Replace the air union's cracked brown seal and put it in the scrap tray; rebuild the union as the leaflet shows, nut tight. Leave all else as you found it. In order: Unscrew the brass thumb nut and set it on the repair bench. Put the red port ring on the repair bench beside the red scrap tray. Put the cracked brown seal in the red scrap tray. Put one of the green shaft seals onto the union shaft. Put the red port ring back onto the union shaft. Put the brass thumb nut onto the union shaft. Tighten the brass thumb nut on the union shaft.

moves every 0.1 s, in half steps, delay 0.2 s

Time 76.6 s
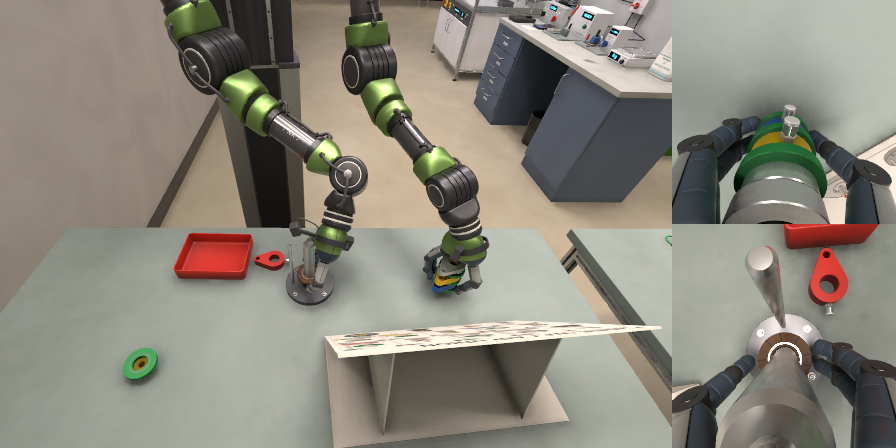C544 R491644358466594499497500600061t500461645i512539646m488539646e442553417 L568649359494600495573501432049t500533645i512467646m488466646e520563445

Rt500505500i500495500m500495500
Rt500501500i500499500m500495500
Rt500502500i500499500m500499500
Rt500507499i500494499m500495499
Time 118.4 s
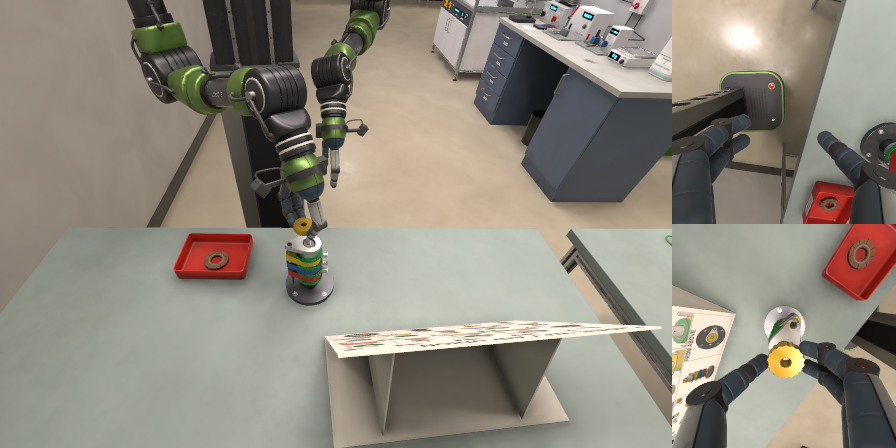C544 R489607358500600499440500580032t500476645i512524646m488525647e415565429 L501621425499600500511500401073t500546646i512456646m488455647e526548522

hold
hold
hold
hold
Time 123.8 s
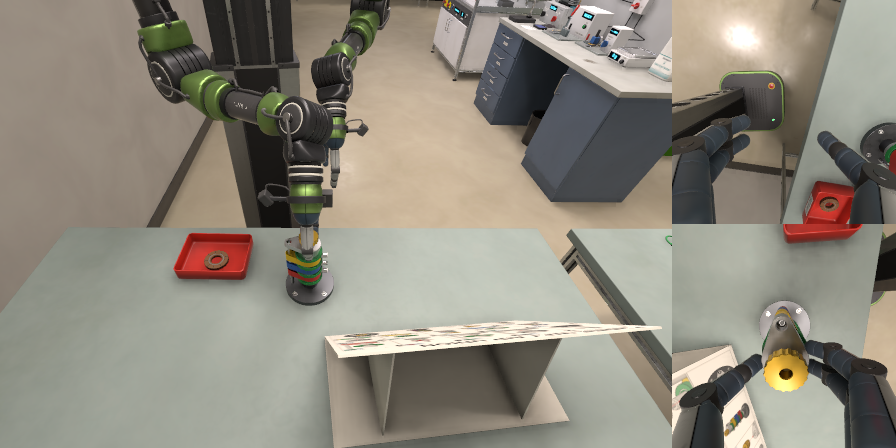C544 R490619358503600499497501600043t500470645i512530646m488530647e419564429 L501621425499600500511500401073t500546646i512456646m488455647e526548522

R495500502499500487500
R497500503500500489500t500505499i500496499m500496499
R497500501t500501500i500500501m500500501
Rt500499500i500502500m500502500
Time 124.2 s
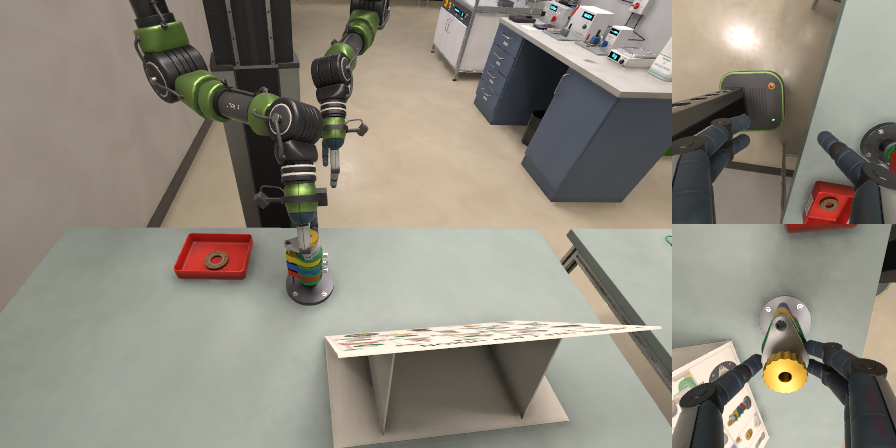C544 R490619358510599498497502600043t500470645i512530646m488530647e416565430 L501621425499600500511500401073t500546646i512456646m488455647e526548522

Rt500497500i500503500m500503500
Rt500496500i500503500m500503500
Rt500492500i500507500m500508500
Rt500491500i500507500m500509499
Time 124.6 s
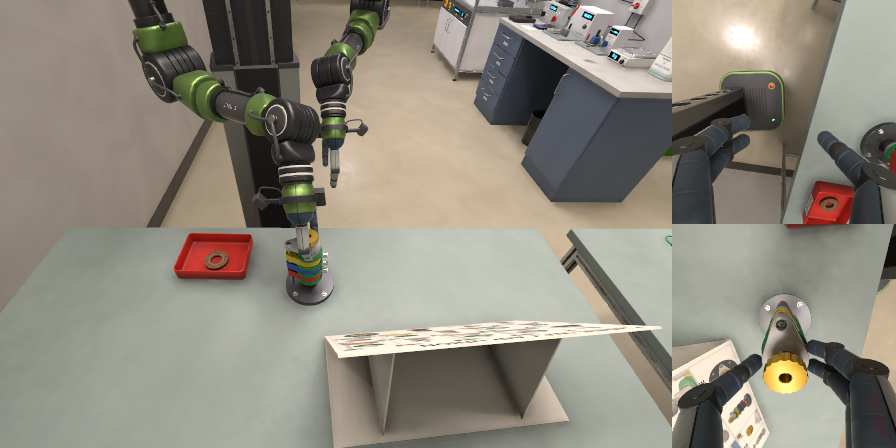C544 R490619358512599499497502600048t500467645i512533647m488532647e415565431 L501621425499600500511500401073t500546646i512456646m488455647e526548522

Rm500507499
hold
Ri500502500m500501500
R497496501499492502500
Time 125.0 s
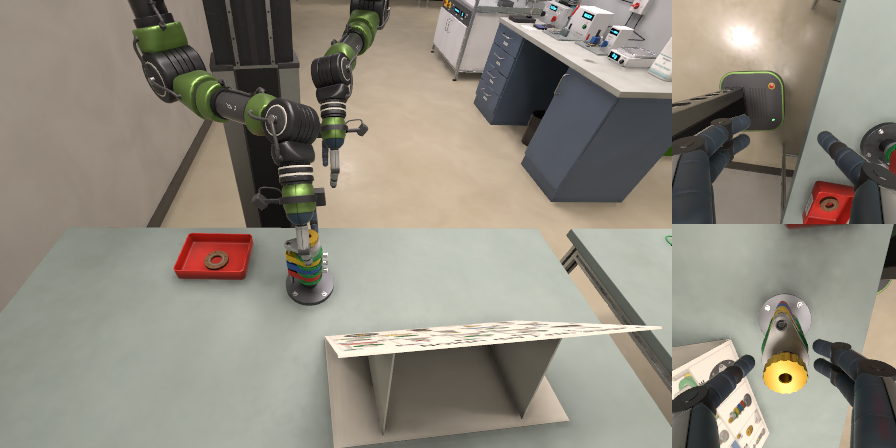C544 R490619358512599499497502600065t500458645i512540647m488541647e415565431 L501621425499600500511500401073t500546646i512456646m488455647e526548522

R497492501498482506500t500501500i500500499m500499500
R499484502499468508500i500499500
R499480502499458513500
R501474503498448514500m500499500
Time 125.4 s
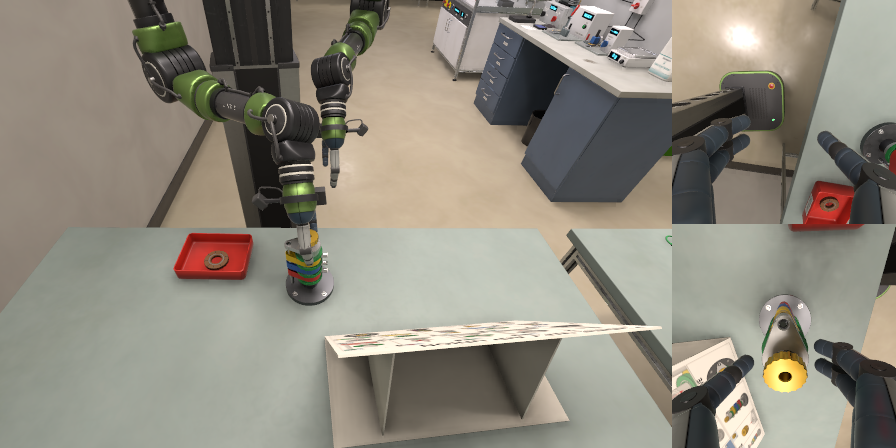C544 R490618358509600499488502599065t500459645i512540646m488541647e415565431 L501621425499600500511500401073t500546646i512456646m488455647e526548522

R501474503498444514500t500504500i500496500m500496500
R502478501498444510500t500505500i500495500m500495500
R500486500498446506500t500505500i500495500m500495500
R498492499499456502500t500505500i500495500m500495500
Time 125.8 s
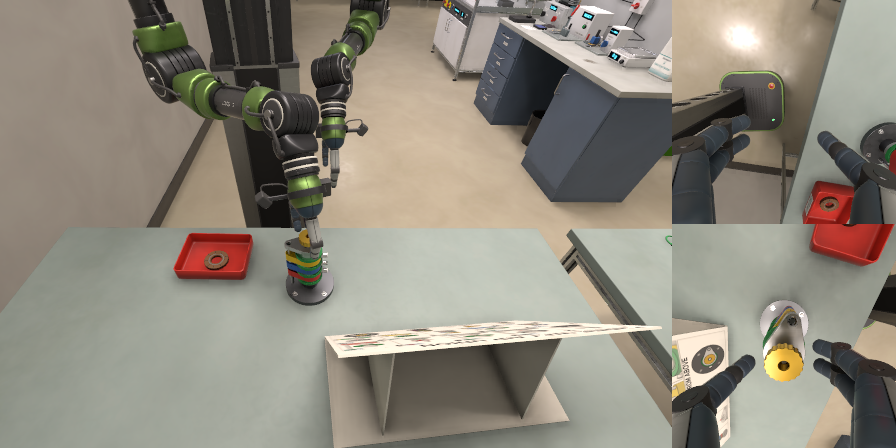C544 R490615359501600500459500591059t500462645i512537647m488538647e415565430 L501621425499600500511500401073t500546646i512456646m488455647e526548522

R497498501500468500500t500508500i500492500m500491500
R497500501501482498500t500512500i500488500m500488500
Rt500503500i500497500m500497500
Rt500513497i500490498m500490498
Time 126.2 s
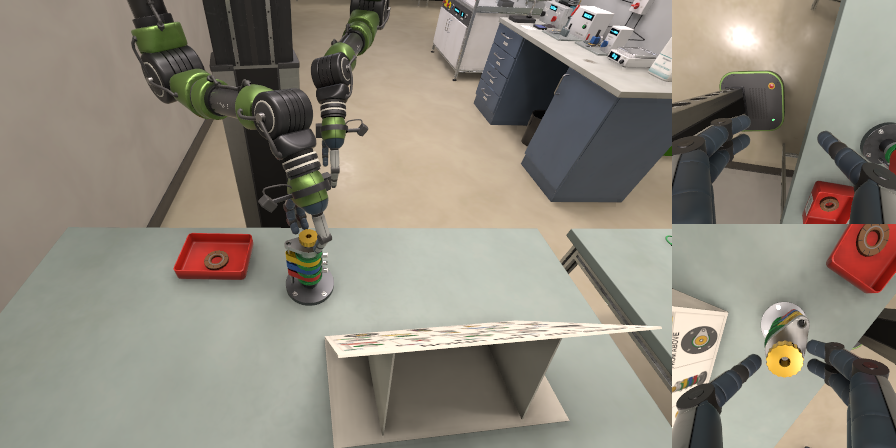C544 R490614359500600500441500581041t500470645i512529647m488529647e415565430 L501621425499600500511500401073t500546646i512456646m488455647e526548522

Rt500501500i500499500m500498500
Rt500512497i500490498m500491498
Rt500521492i500484495m500484495
Rt500525490i500481494m500481494
Rt500522491i500483494m500483494
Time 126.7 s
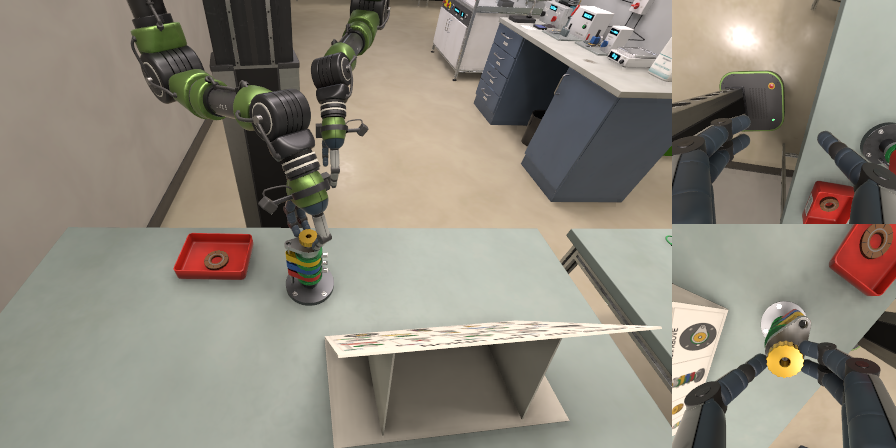C544 R490614359501600500440500580031t500475644i512524646m488524646e414565430 L501621425499600500511500401073t500546646i512456646m488455647e526548522

R497498503500524500500t500521492i500483495m500484495
R497498503500568500500t500520493
R497498503500608500500i500484495
R497498503499634502500t500520493
R499498504499646502500i500485495m500485495
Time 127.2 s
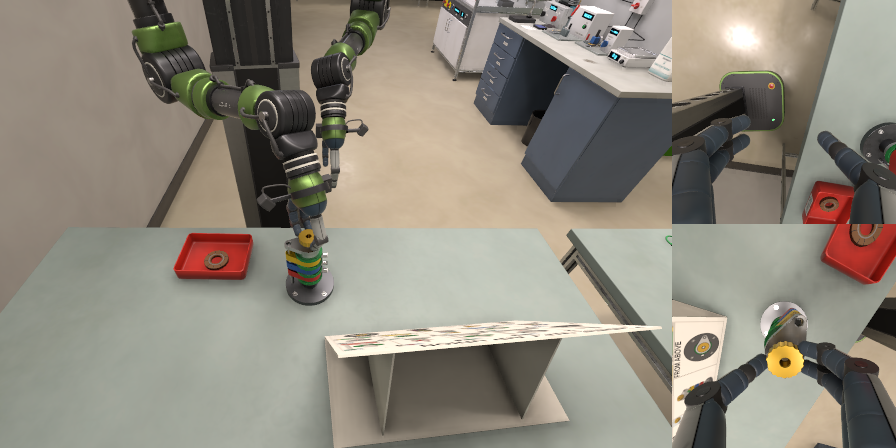C544 R490614358501600501465499594031t500475644i512523646m488524646e417564429 L501621425499600500511500401073t500546646i512456646m488455647e526548522

R499498504499652502500t500519494m500486496
R499498504497652501500
R499498502499652502500
R499498502499630502500t500511497i500492498m500492498
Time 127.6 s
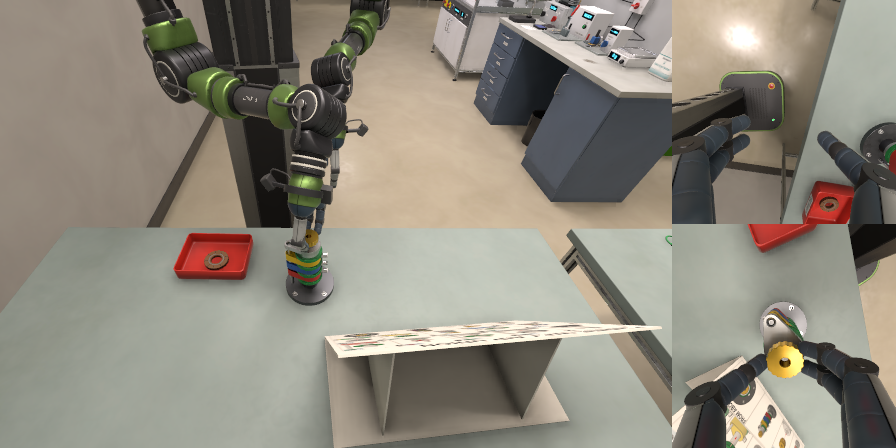C544 R489614358501600501547499588031t500475644i512523646m488524646e427561424 L501621424499600500511500401073t500546646i512456646m488455647e526548522

R497496501499586502500t500501500i500499500m500499500
R500496504499520502500t500499500i500501500m500501500
R505498509499448502500t500498500i500502500m500503500
R508500518500416500500t500497500i500503500m500504500
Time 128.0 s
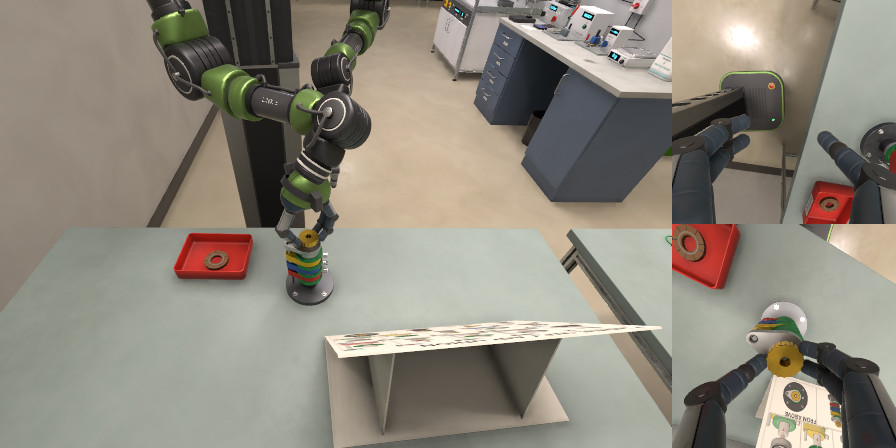C544 R489614358501600499586500551034t500473645i512525646m488525646e434557418 L501621425499600500511500401073t500546646i512456646m488455647e526548522

R507502526500432500500t500494500i500508500m500508500
R499502540t500487500i500515500m500514500
R485502559500486500500t500487499
R482502572t500490499
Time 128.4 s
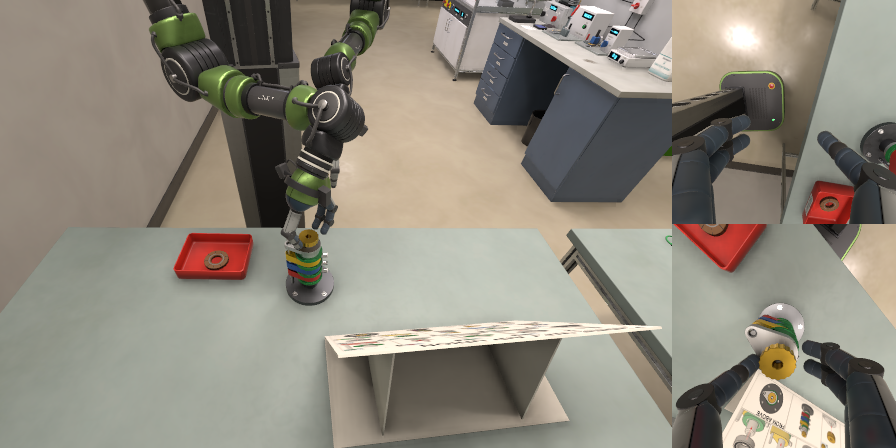C544 R490614362501600500562500579054t500462645i512532647m488533646e429560423 L501621425499600500511500401073t500546646i512456646m488455647e526548522

R499498571t500495500
R525498555t500501500m500502500
R553498528t500505501
R565500494
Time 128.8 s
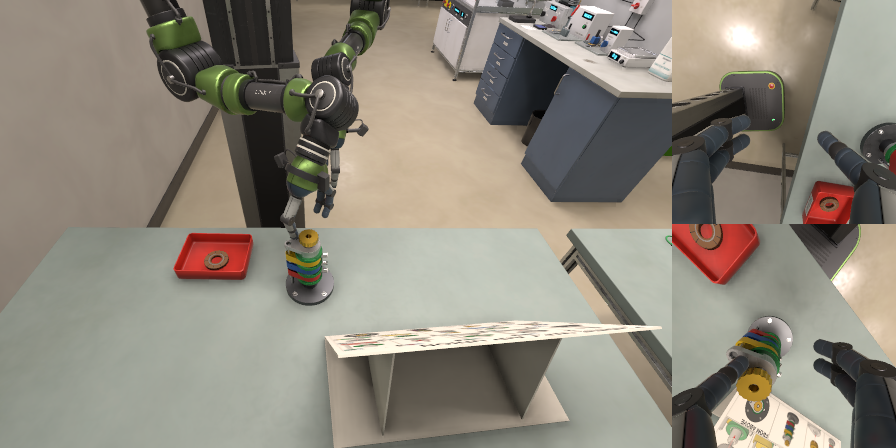C544 R490614373500600500560500580071t500452645i512540646m488540646e425562429 L501621425499600500511500401073t500546646i512456646m488455647e526548522

R563500461
R548500435t500500501
R514500424t500494500
R472500435t500490500
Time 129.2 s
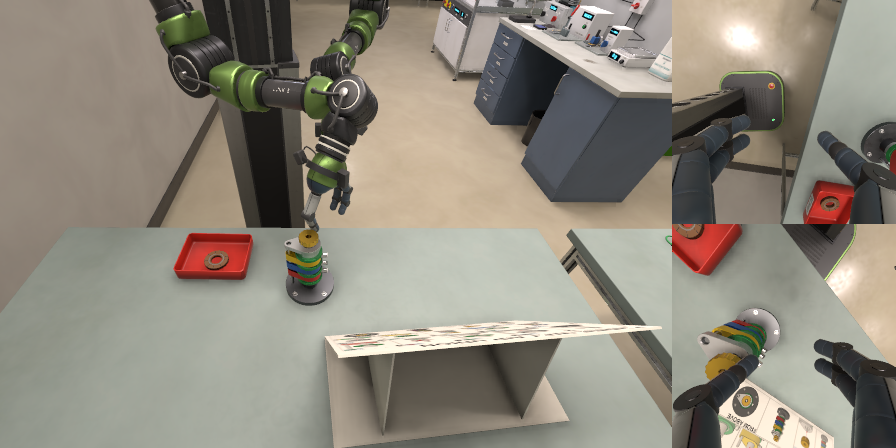C544 R500614370500600500560500580058t500466645i512540646m488541646e435558424 L501621425499600500511500401073t500546646i512456646m488455647e526548522

R434502465t500488500
R414502504t500485500
R410502546t500487500
R436502573
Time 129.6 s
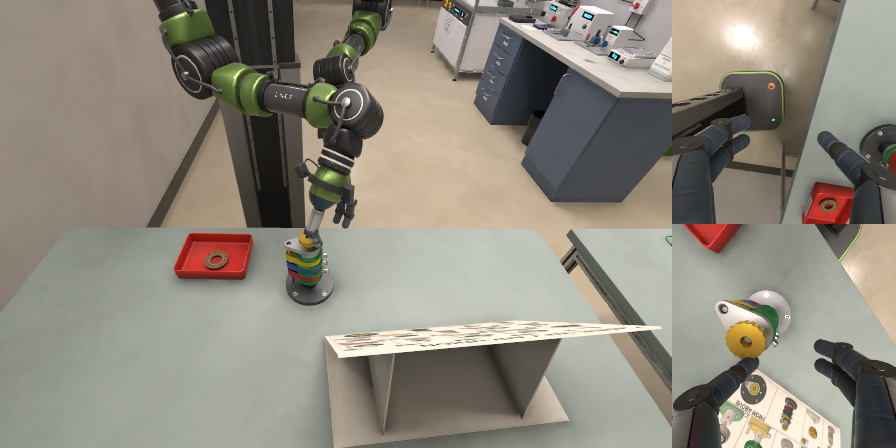C544 R496614361501600500559500581069t500454645i512540646m488541646e432559423 L502621424499600500511501401073t500546646i512456646m488455647e526548522

R483500575t500501500
R527502556t500505500
R561504525t500506500
R571502490t500506500
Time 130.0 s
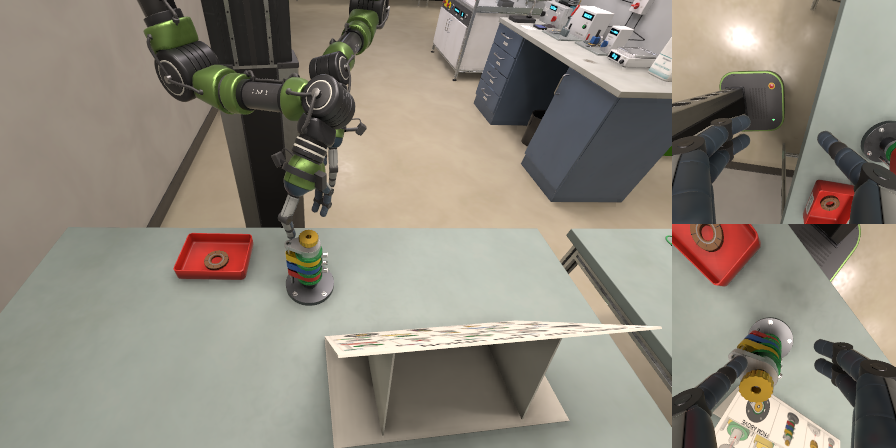C544 R490614373501600499560500580071t500452645i512540646m488541646e425562429 L500621425499600500511500401073t500546646i512456646m488455647e525548522

R564500459
R543498436t500499501
R506500427t500494501
R468502440t500491501
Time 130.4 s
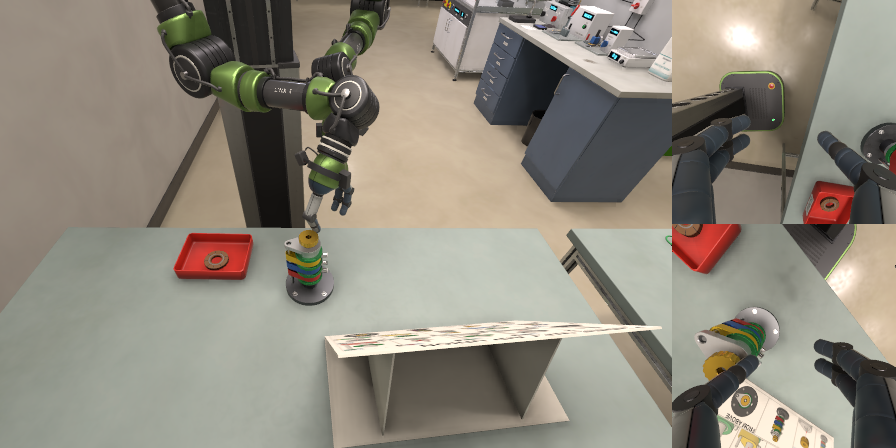C544 R501614370500600500560500580058t500465645i512540646m488541646e435558424 L501621425499600500511500401073t500546646i512456646m488455647e526548522

R431504468t500487501
R410504504t500485501
R405506543t500484501
R426504576t500494500
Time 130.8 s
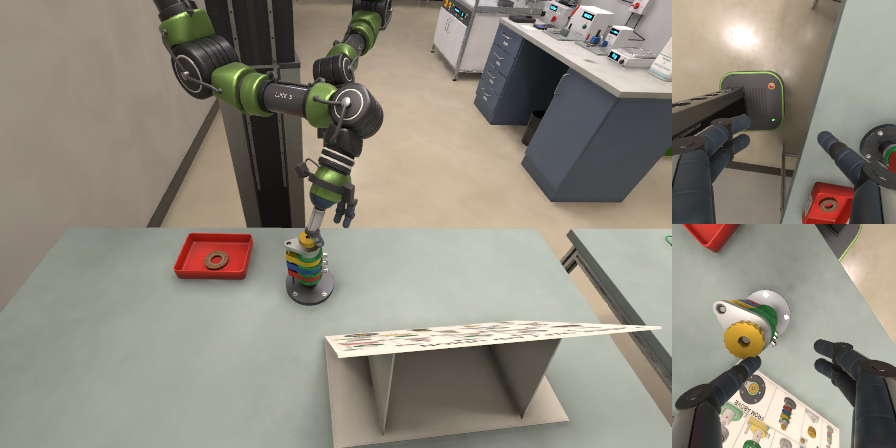C544 R497614361501600499558500581068t500455646i512540646m488541646e432559423 L502621424499600500512501401073t500546646i512456646m488455647e526548522

R478496575t500501500
R525496555t500506500
R560500522t500507500
R574502487t500506500
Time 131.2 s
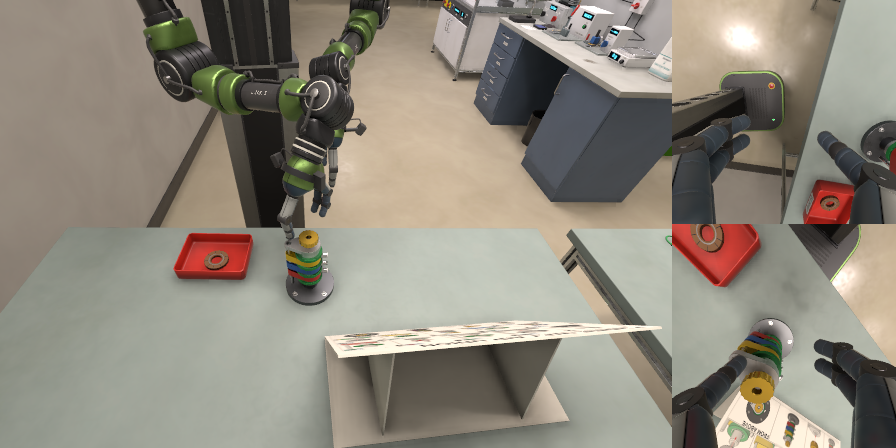C544 R489614373501600499560500580072t500452646i512540646m488541646e424563429 L500621425499600500511500401073t500546646i512456646m488455647e526548522

R570502455
R548500433
R509502424t500493500
R469504438t500490500
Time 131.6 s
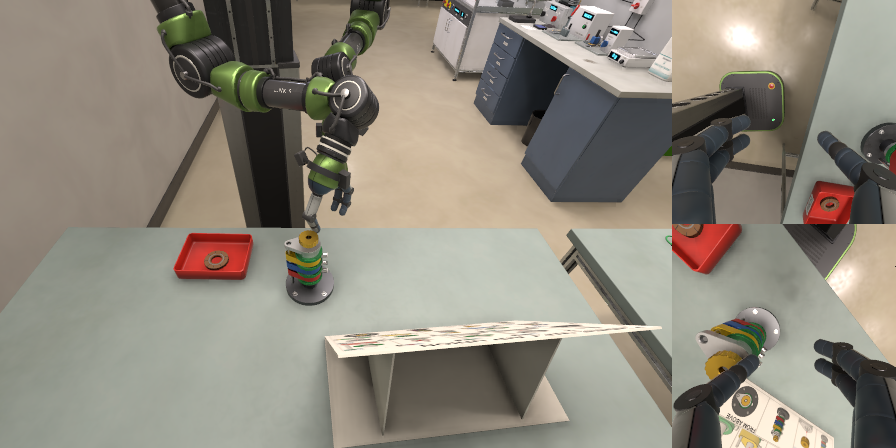C544 R501614370500600500560500580058t500465645i512540646m488541646e435558424 L501621425499600500511500401073t500546646i512456646m488455647e526548522

R434504467t500488500
R416504505t500487500
R415504545t500491500
R439502570t500499500
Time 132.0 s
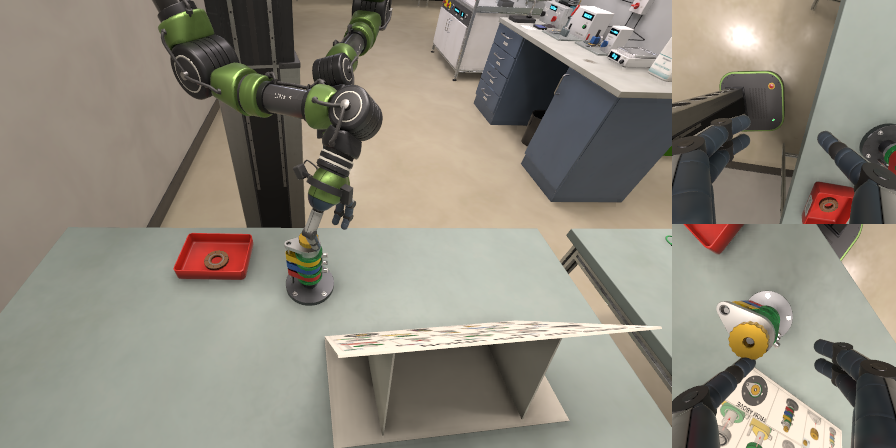C544 R496615361500600500559500580071t500453645i512540646m488541646e432559423 L502621424499600500511501401073t500546646i512456646m488455647e526548522

R481500574t500502500
R523500557t500505500
R556500527t500506500
R572500492
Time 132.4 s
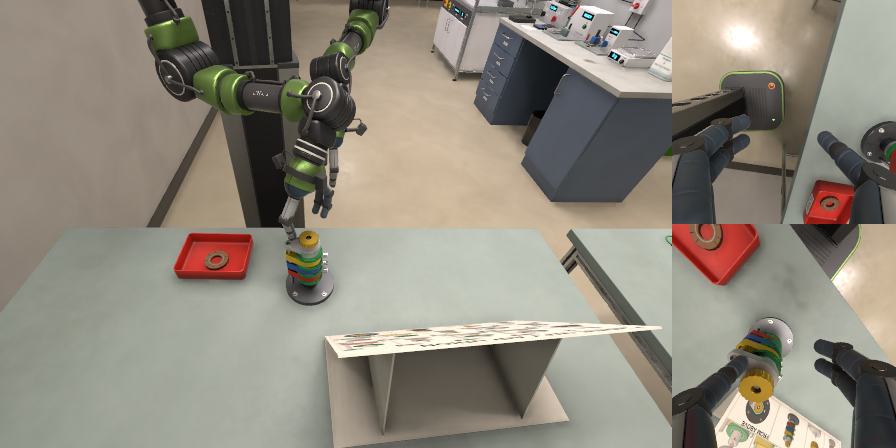C544 R489615372501600500560500580071t500452645i512540646m488541646e424562428 L500621425499600500511500401073t500546646i512456646m488455647e526548522

R566500460
R546498434t500498501
R507500423t500493501
R467502437t500490501
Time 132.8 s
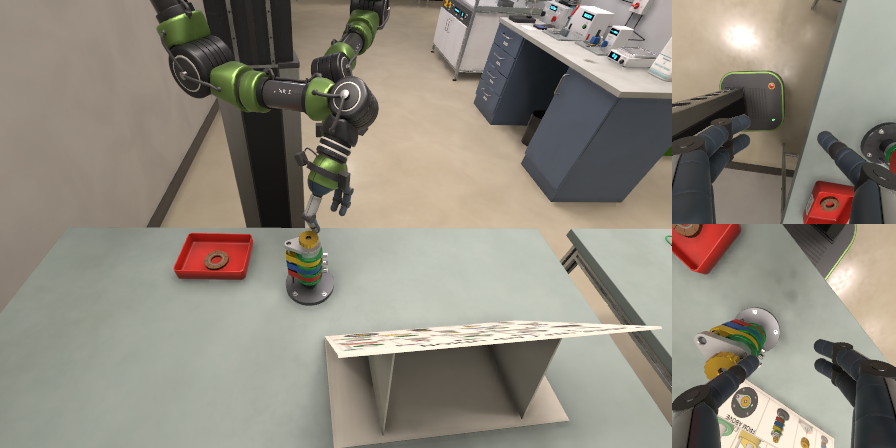C544 R501615370500600500560500580058t500466644i512540646m488541646e435558424 L501621425499600500511500401073t500546646i512456646m488455647e526548522

R431502468t500487501
R416502490t500485501
R425504493t500486500
R454500492500480500500t500498500i500498500m500498500
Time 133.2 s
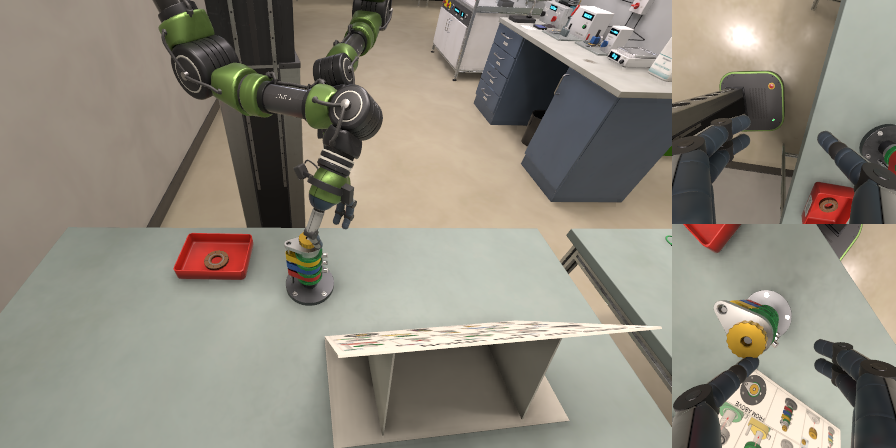C544 R498615361501600499559500581065t500459646i512540646m488541646e434558422 L502621424499600500512501401073t500546646i512456646m488455647e526548522

R481498488498434499500t500505500
R493500491500392500500t500507500i500496500m500496500
R495502491500366500500t500502500i500498500m500498500
R496500490498356499500t500510499i500491499m500490499
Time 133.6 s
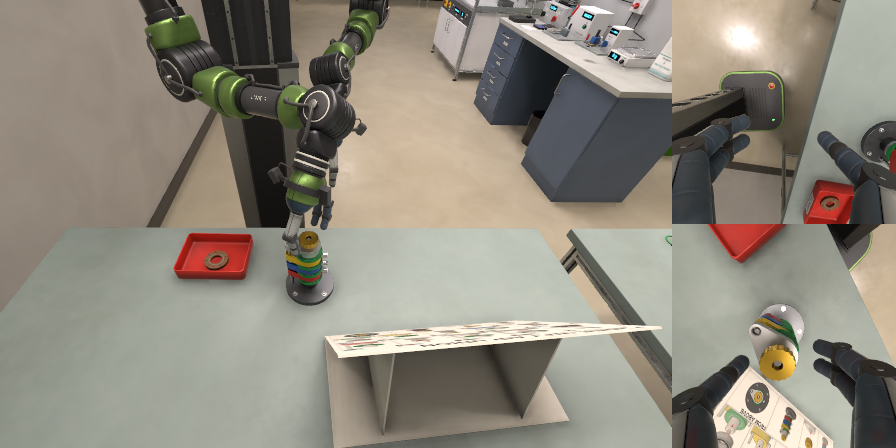C544 R490615361501600501533499594066t500456646i512539646m488539646e425562426 L500621425499600500511500401073t500546646i512456646m488455647e525548522

R496498490496354499500t500506500i500495500m500495500
R495496491495372496500i500496500m500496500
R496494494495416496500t500505501
R497496497t500509499i500494500m500494500
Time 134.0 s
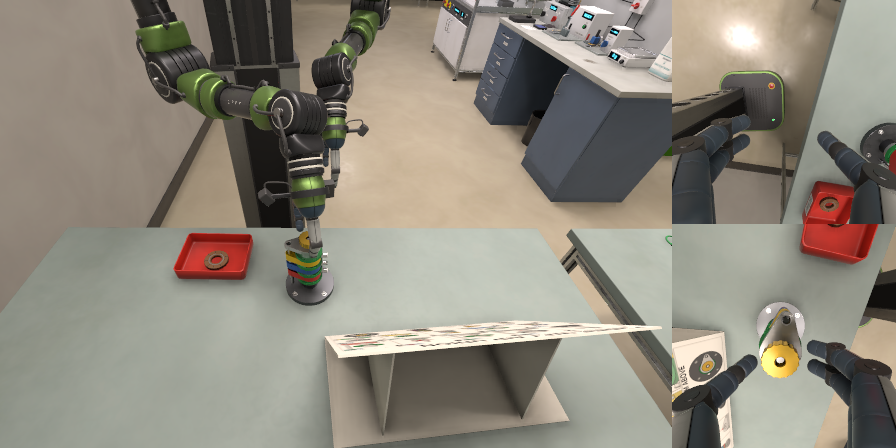C544 R490615359499600501455498589053t500463645i512533646m488533646e416565430 L501621425499600500511500401073t500546646i512456646m488455647e526548522

R499496497499486497500t500502500i500499501m500499501
R500498500t500501500
Ri500502500m500502500
Rt500502500i500497500m500497500
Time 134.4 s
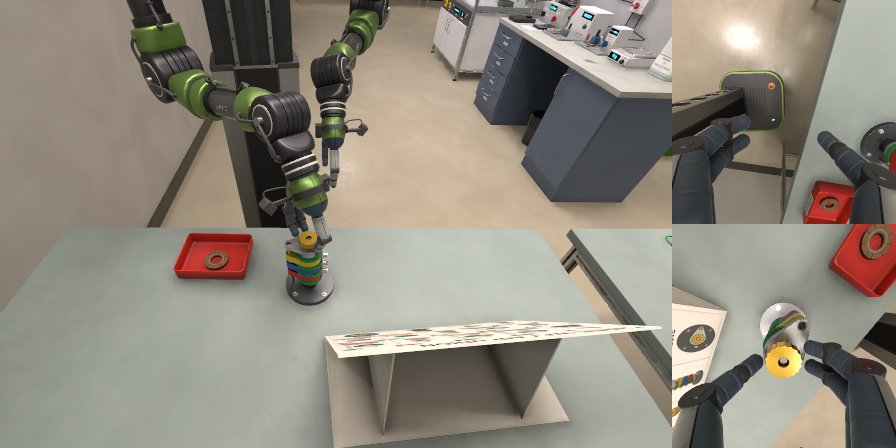C544 R490615359500600500440500580046t500467645i512531647m488531647e414565430 L501621425499600500511500401073t500546646i512456646m488455647e526548522

Rt500505500i500494500m500495500
Rt500505500m500495500
R497500501500502500500t500505500i500494500m500495500
R499500502500506500500t500505500m500495500
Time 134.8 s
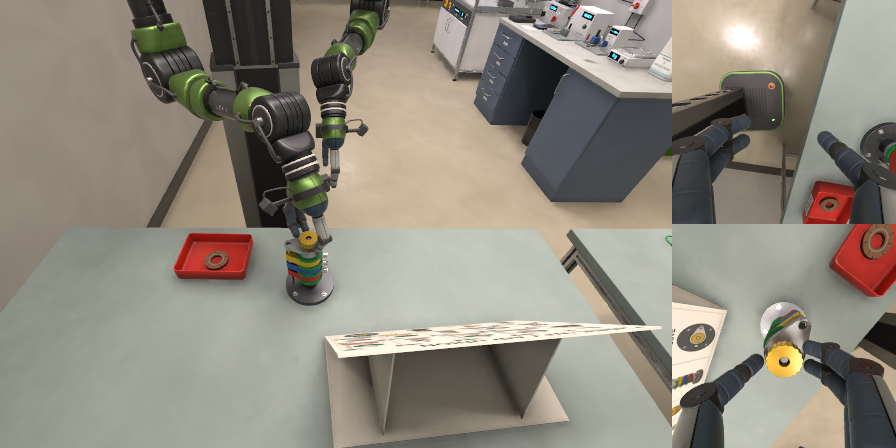C544 R490615359501600500440500580039t500471645i512526647m488527647e414565430 L501621425499600500511500401073t500546646i512456646m488455647e526548522

R499500502500538500500t500505499i500496499m500496499
R499500502500580500500t500512496i500491497m500492497
R499500502500616500500t500517494i500487496m500488496
R499500502500638500500i500489496
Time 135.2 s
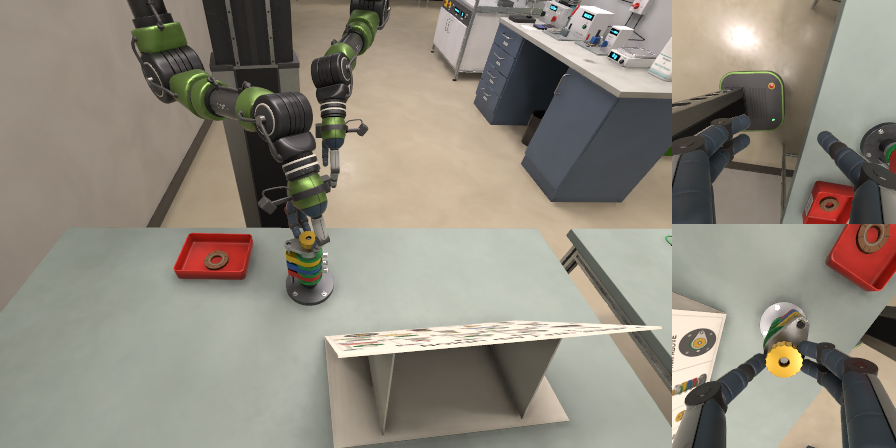C544 R490615359500600501455500589033t500473645i512523646m488524646e415565430 L501621425499600500511500401073t500546646i512456646m488455647e526548522

R499498502499648502500t500518494i500487496m500488496
R499498502497652501500
R499498502497652501500m500487496
R499498502499650502500t500516495i500488497m500488497
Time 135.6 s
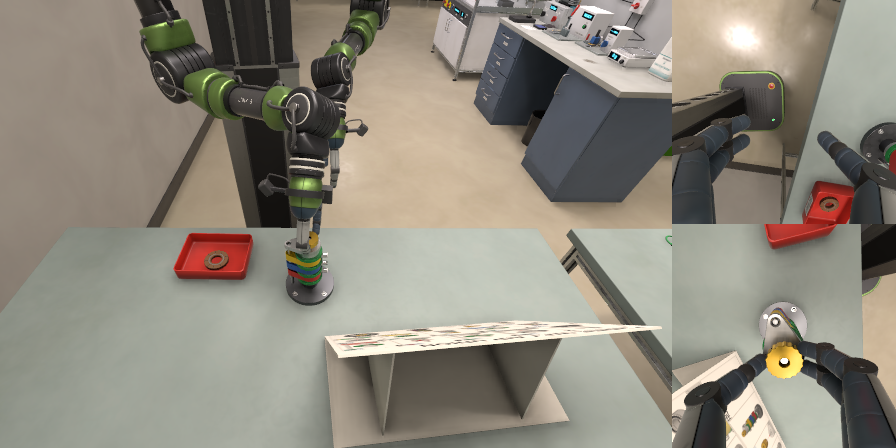C544 R489615358501600501533499594031t500475645i512523646m488523646e425562425 L501621425499600500511500401073t500546646i512456646m488455647e526548522

R499496502499618502500t500507498i500495499m500495499
Rt500499500i500501500m500501500
R500496500501496503500t500498500i500502500m500502500
R500498500502430501500t500497500i500503500m500503500
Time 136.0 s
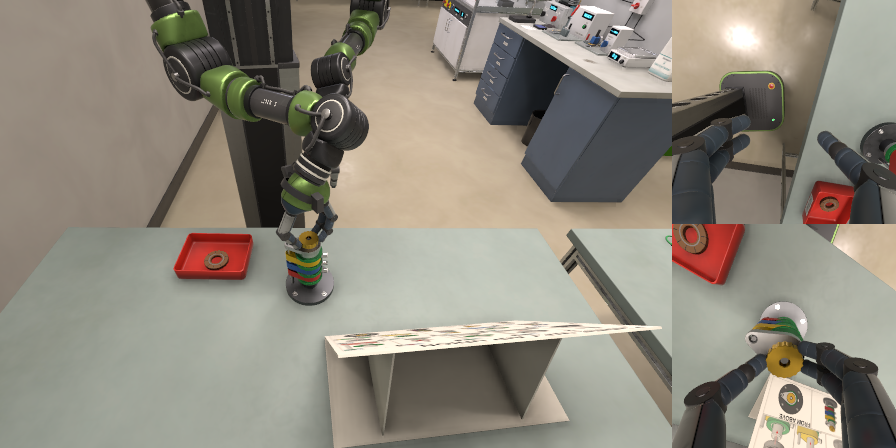C544 R489615359501600499586500551033t500473645i512524646m488524646e434557419 L501621425499600500511500401073t500546646i512456646m488455647e526548522

R499498502500382500500
R496498505498360499500
R494498504498352499500
R495498502498350499500
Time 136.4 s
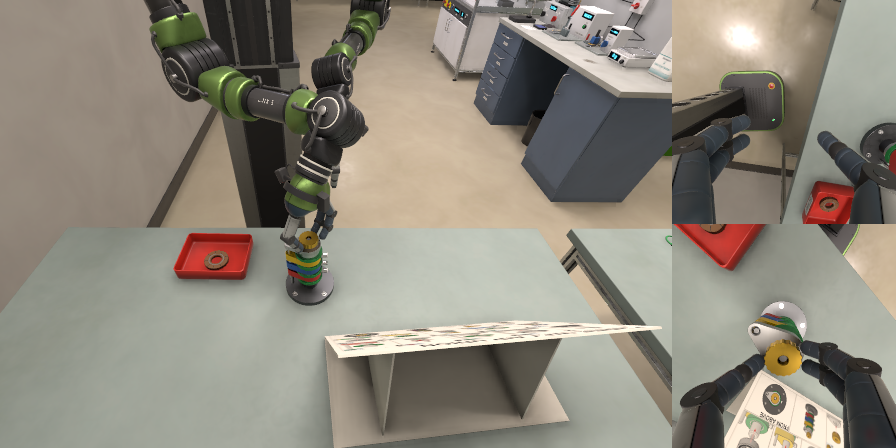C544 R490615359501600501550499587039t500470645i512526646m488527646e428561423 L501621425499600500511500401073t500546646i512456646m488455647e526548522

R496498500496350499500
R498498499497354497500t500499500i500499500
R499496497495384496500i500495500m500496500
R501496498497430497500
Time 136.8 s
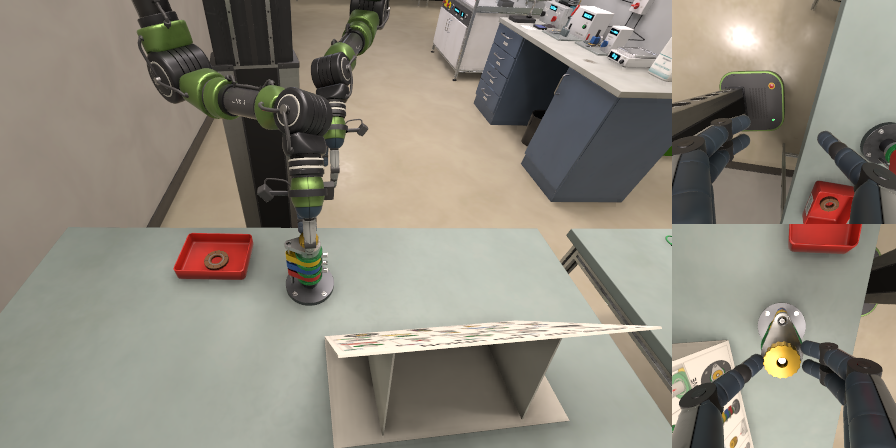C544 R490615359499600502467498594040t500470645i512526646m488527646e417564429 L501621425499600500511500401073t500546646i512456646m488455647e526548522

Ri500495500m500496500
R500496500499492497500i500500499m500496500
R500498500501528498500t500507499i500494498m500495499
R497500501501572498500t500518495i500486495m500487496
